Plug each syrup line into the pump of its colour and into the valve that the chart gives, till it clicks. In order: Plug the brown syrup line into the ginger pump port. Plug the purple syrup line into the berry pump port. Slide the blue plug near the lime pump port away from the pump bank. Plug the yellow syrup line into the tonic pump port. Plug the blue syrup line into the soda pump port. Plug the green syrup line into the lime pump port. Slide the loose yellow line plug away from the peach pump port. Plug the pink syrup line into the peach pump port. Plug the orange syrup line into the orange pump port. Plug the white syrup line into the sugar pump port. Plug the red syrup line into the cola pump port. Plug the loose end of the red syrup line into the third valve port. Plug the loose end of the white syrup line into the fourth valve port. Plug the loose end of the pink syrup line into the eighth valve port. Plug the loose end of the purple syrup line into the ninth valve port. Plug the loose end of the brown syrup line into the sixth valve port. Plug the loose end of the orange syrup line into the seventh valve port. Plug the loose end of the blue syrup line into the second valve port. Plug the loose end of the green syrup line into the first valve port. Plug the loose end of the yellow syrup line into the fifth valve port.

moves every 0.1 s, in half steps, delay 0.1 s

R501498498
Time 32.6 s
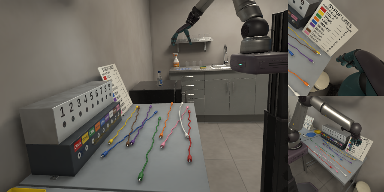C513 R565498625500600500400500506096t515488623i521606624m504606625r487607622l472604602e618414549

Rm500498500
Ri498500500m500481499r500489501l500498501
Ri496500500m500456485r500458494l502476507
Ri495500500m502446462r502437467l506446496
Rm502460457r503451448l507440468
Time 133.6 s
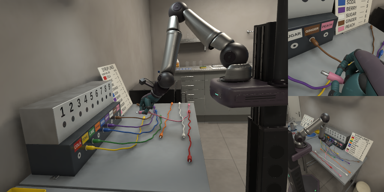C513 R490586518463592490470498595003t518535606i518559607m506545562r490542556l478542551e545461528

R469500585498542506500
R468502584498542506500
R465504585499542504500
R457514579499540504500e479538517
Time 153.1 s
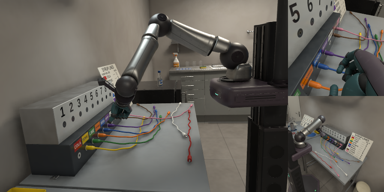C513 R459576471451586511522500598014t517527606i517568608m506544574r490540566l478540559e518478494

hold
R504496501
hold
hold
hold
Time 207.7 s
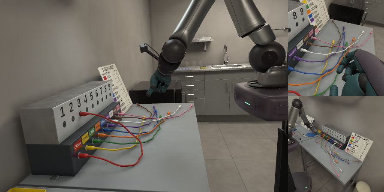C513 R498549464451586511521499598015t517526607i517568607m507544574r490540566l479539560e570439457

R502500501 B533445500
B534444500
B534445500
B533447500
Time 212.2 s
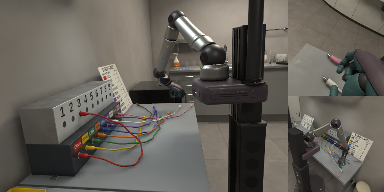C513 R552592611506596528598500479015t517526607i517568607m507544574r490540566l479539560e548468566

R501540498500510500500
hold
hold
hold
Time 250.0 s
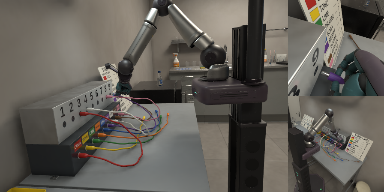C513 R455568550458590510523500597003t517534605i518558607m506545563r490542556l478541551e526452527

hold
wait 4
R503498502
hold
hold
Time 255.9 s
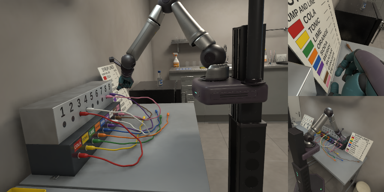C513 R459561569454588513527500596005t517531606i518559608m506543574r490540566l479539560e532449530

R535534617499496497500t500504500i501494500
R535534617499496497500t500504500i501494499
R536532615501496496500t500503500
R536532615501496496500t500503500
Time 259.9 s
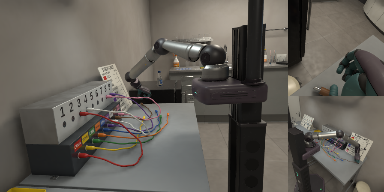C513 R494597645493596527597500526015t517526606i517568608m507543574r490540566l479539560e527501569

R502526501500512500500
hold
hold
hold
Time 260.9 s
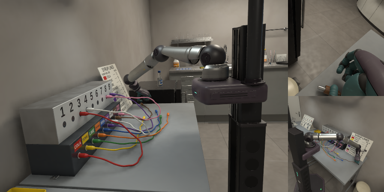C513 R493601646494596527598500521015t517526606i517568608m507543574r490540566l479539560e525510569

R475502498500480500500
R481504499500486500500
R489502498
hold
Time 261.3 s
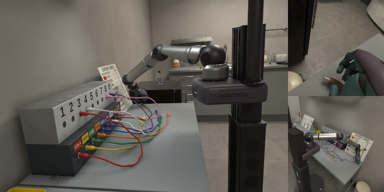C513 R488601646491596526594500533015t517526606i517568608m507543574r490540566l479539560e524510568

R499500497500498500500
hold
hold
hold
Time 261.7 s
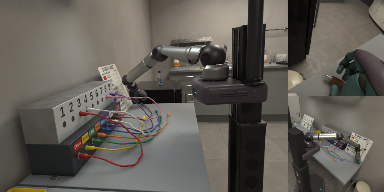C513 R487602646491596526594500534015t517526606i517568608m507543574r490540566l479539560e523510568

hold
R502496497
R503496495
hold
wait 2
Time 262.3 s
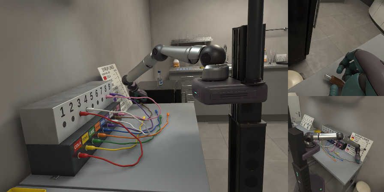C513 R487602645491596526594500534015t517526606i517568608m507543574r490540566l479539560e523510568

R507506493508502503500
R512516486511504505500
R513526485511504505500
R511530488508502503500
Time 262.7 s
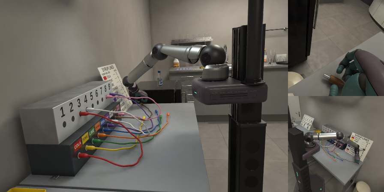C513 R488604645489595530594500533015t517526606i517568608m507543574r490540566l479539560e523508568

R507522493
R505510496
hold
Rt500505500i501495500
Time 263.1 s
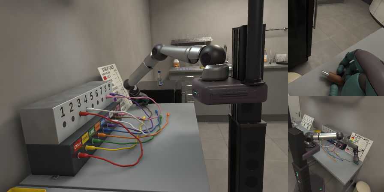C513 R489607644489594532595500533015t517526606i517568608m507543574r490540566l479539560e523509568

R501498498
Ri500495500
Rt500502500i500495500
Ri500495500
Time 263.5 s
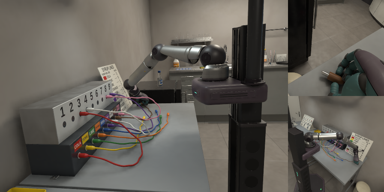C513 R489608644489594532595500533007t517531606i518562608m507543574r490540566l479539560e523509568

Rt500502500i501495500
R501494498t500501499i500497499
R501474498t501509496i502492495m500500497r500500498l500501498
R503450499t502515491i503486490r500500497l501500497
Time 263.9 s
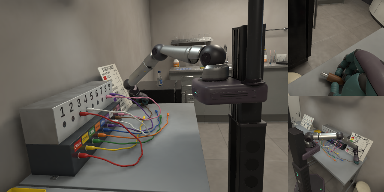C513 R489607644489594532595500533005t517531606i518559608m507543574r490540566l479539560e523509568

R503438499t502517491i503485490m500500497l501500497
R503442499t502517491i503483490m500500497r500500497l501500497
R503462499m500500497r500500497e499474494
Rm500500497l500500498
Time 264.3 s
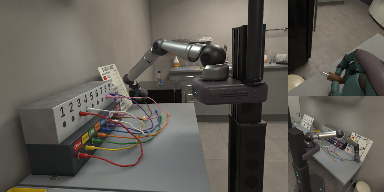C513 R489597644489594532595500533002t517534605i519558607m507543570r491540562l479539556e524501567

R501494498m500500497r499500497l500500498
hold
Rm500500497r500501497l500501498
R502494494
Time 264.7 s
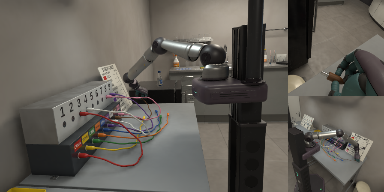C513 R489596644489594532595500533002t517534606i518558608m507543566r490540559l479539553e524500567

R502484475500496500500
R502468451502492501500m500501498r499501499l500501499
R502450422502486501500
R501438405502482501500
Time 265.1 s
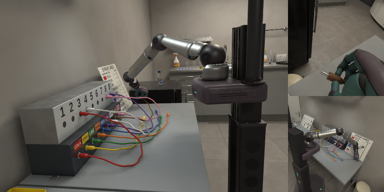C513 R489593639488594533593500536002t517534606i518558608m507544564r490541557l479541552e524494565

R501432395502480501500m500501499r500502499l500501499
R502432393502478501500
R499434391502478501500
R497438390500478500500
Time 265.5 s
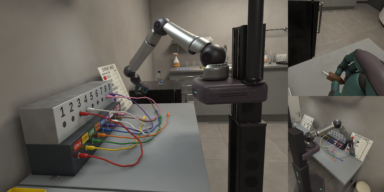C513 R489581620482593532588500548003t518534606i518558608m507545562r490543556l478542551e527474557

R492444386500478500500
R489450387502478501500
R486458385502478501500
R483464382502478501500
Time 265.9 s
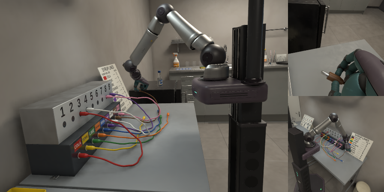C513 R487571600477593530580500560003t517534606i518558608m507545562r490543556l478542551e530459545

R478470382502476501500
R474476381502476501500
R471480382502476501500
R468482382501476503500
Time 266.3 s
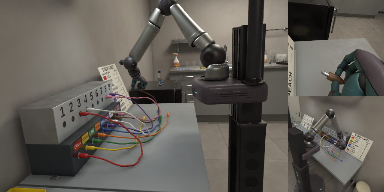C513 R482566578472592528570500571003t517534606i518558608m507545562r490543556l478542551e532451535

R468484382501476503500
R468484382501478503500
R468486382500478500500
R466486381502476501500
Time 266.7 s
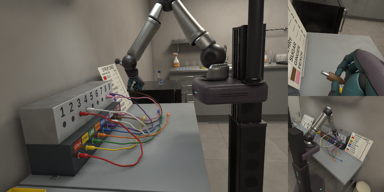C513 R476563556467591524559500581003t517534606i518558608m507545562r490543556l478542551e532447526

R468488382501476503500
R468486382501476503500
R468486382501476503500
R467486384502476501500
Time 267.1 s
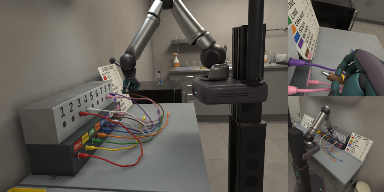C513 R469561534463591519546500589003t517534606i518558608m507545562r490543556l478542551e530446518

R465486383501476503500
R465488387501476503500
R458498397501478503500
R448512417502480501500
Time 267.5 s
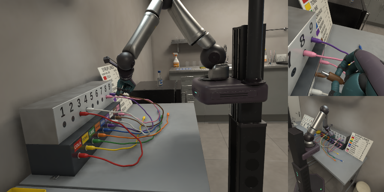C513 R463558513459590514532500595003t517534606i518558608m507545562r490543556l478542551e526447511

R438530449500484500500
R437542479499488502500
R444544501
R454538508499496502500
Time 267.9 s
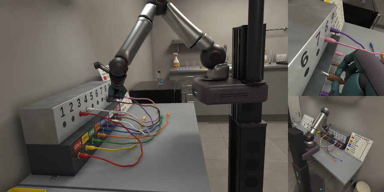C513 R451564504458590511523499597003t517534606i518558608m507545562r490543556l478542551e518454507

R473522508
hold
R501500503
hold
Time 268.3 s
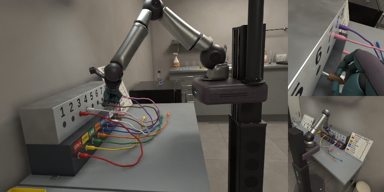C513 R446568504458590510522500598003t517534606i518558608m507545562r490543556l478542551e513459507

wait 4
R502500504
hold
hold
hold
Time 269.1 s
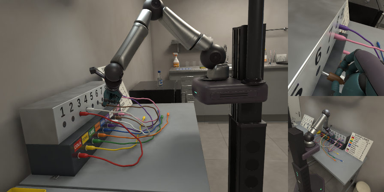C513 R446569505457590510522500598003t517534606i518558608m507545562r490543556l478542551e513459507

R496496502
R492496504
R491496503
R493494503
R496490502500498500500
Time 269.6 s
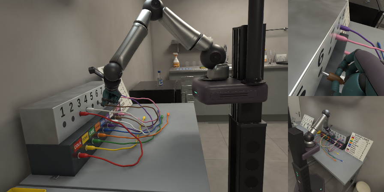C513 R445568505457590510522500598003t517534606i518558608m507545562r490543556l478542551e513459507

R496486502t503516492i504482488
R496486502500500500500
R496484502
R496488502499502502500
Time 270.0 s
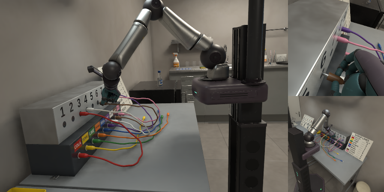C513 R444567505458590510521499598003t517534606i518558608m507545562r490543556l478542551e513459507

hold
hold
hold
R493494503500506500500
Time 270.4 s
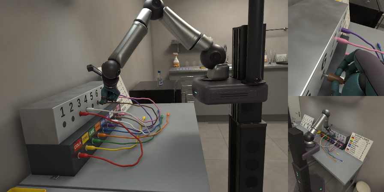C513 R444566505458590510522500597003t517534606i518558608m507545562r490543556l478542551e513459507

R491494503500510500500
R485494504502514501500
R484494506501514503500
R483494508501512506500
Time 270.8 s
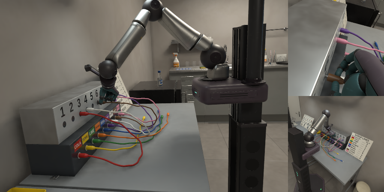C513 R442566505459590513528500596003t517534606i518558608m507545562r490543556l478542551e512460507

R481494507501512506500
R481494507501510506500
R481494507501508506500
R486494507503504507500t505518489i504481488
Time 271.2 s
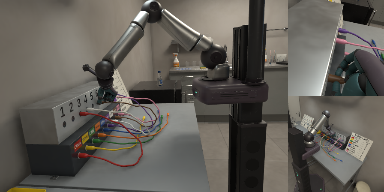C513 R441565506457589516535500594003t515534606i518558608m507545562r490543556l478542551e510462506

R488496507502500508500
R495496504502490508500
R502496504501480506500
R502496504501482503500
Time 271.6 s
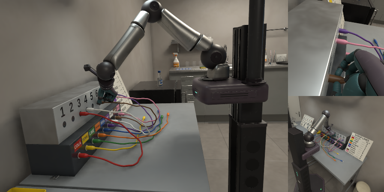C513 R440565506454587516532500595003t514534606i518558609m507545562r490543556l478542551e510462505

R502496504501490503500
R501496503
hold
hold
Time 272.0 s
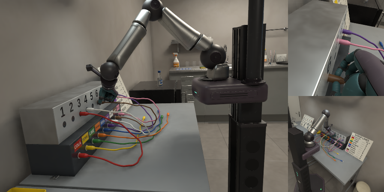C513 R440565506452587513526500597003t515534606i518558608m507545562r490543556l478542551e512460506

R503496502500496500500
R506496502500492500500
R506496502500492500500
hold
Rt503513493i503487492m500499503r500499502l500499501
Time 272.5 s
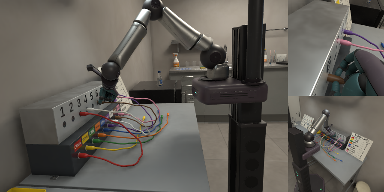C513 R441565506452587512523500597003t516534607i518558609m507545562r490543556l478542551e513459506

Rt501502498i500500497m500498507r500499504l501498506
Rt501495499i499509499m500499507r500497507l500499506
Rt501493499i499510499m500499508r500498507l501498507
Rt500492500i499509500r500499505
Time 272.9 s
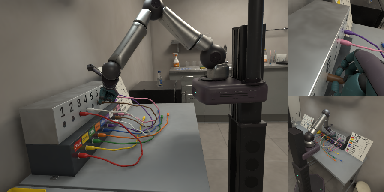C513 R441565506452587511522500598005t517533606i518561607m507543569r490541560l478540555e513459506

R503500502t500496501i500503500r500500502
Rt500499501r500500502l500500501
R504496501i500499500r500500501
R513474499500506500500
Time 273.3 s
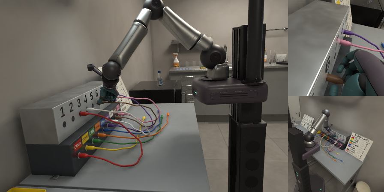C513 R441565506451587511522500598015t517526607i517568607m507543574r490540566l479539560e513459506

R526450501500514500500
R552442516497526498500
R573448535495534497500
R587466553495540497500
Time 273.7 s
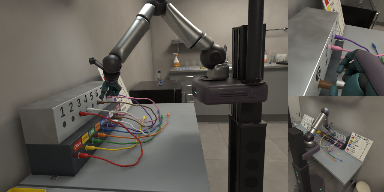C513 R447557507453587516532500595015t517526607i517568607m507543574r490540566l479539560e517454506

R589480565495542497500
R593488570493544496500
R592490571493544496500
R594492572493544496500
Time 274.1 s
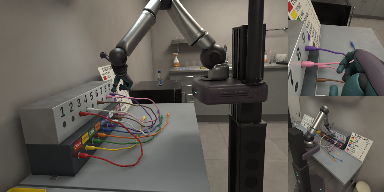C513 R463554519460589524556503583015t517526607i517568607m507543574r490540566l479539560e525448510

R595492573494544494500
R595492573494544494500
R595490573493542496500
R594492572493542496500
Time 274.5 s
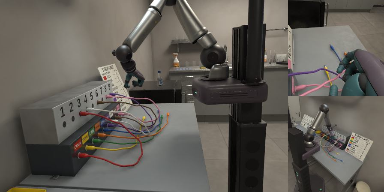C513 R481552532470591530576504564015t517526607i517568607m507543574r490540566l479539560e533443515

R595494571493544496500
R595494571493544496500
R594494572493544496500
R594492575493542496500
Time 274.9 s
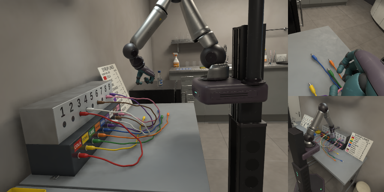C513 R498551545481593533591504541015t517526607i517568607m507543574r490540566l479539560e542440519

R594494575494542494500
R594498572494542494500
R590508570493542496500
R583532563493540496500
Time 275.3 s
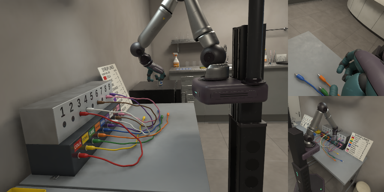C513 R515551559493594533599502516015t517526607i517568607m507543574r490540566l479539560e548438522

R570558554493538496500
R550580541495530497500
R531592526497522498500
R517600511498516499500
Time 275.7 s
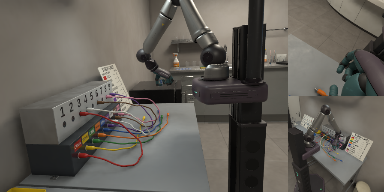C513 R527562568502596529600500494015t517526607i517568607m507543574r490540566l479539560e546441530

R505602503500512500500
R502604501499508502500
R500602500499508502500
R501602498499508502500
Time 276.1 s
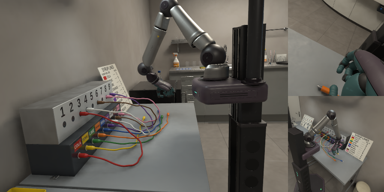C513 R528581569504596528599500486015t517526607i517568607m507543574r490540566l479539560e535452541

R500600500499508502500
R500588500499506502500
R500568500499504502500
R501540498
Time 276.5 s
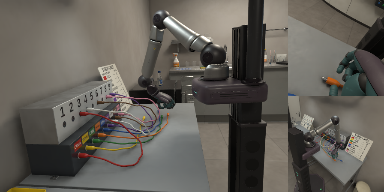C513 R528598569505596527598500481015t517526607i517568607m507543574r490540566l479539560e526466548

R502518497500502500500
hold
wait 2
R502498501
R502494501
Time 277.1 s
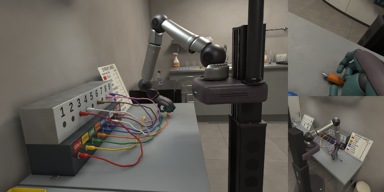C513 R528602569506596527598500480015t517526607i517568607m507543574r490540566l479539560e523471550

R503474499
R502450497
R501420498
R502398497
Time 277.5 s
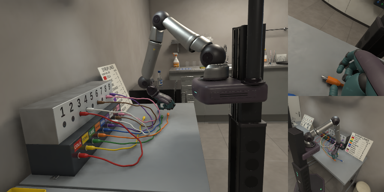C513 R528596569506596527598500480015t517526607i517568607m507543574r490540566l479539560e525467549

R501386498
R501384498
R501382498
R503382499
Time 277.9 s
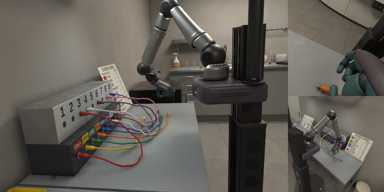C513 R528576569505596527598500480015t517526607i517568607m507543574r490540566l479539560e536453542

R503384499
R501390498500500500500
R502410501
R502432501
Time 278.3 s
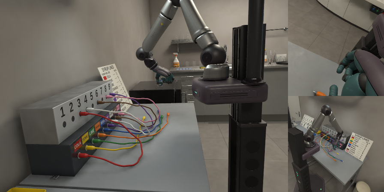C513 R528555569505596527598500480015t517526607i517568607m507543574r490540566l479539560e547442533

R503462499
hold
hold
hold
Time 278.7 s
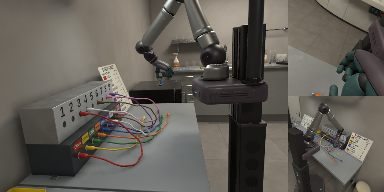C513 R528549569505596527598500480015t517526607i517568607m507543574r490540566l479539560e552438528

hold
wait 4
B500505500
B501517500
B502532500
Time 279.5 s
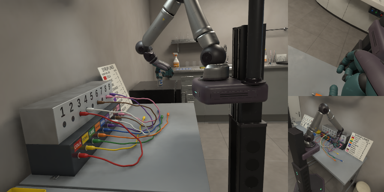C513 R528549568506596527598500480015t517526607i517568607m507543574r490540566l479539560e552438528

R499498490 B503544500
B503548500
B502542500
B501529500
